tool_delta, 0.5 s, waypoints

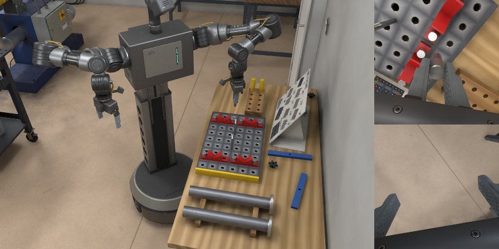R -396 1067 1328, 0 100 0, 79 0 -61, 110. L 225 1195 1643, 0 100 0, -13 0 99, 20. Base. Camera 2238, -2 64 77, 100 3 0

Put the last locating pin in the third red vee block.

R500501500500500500500 L499499500500500500480 B633505541
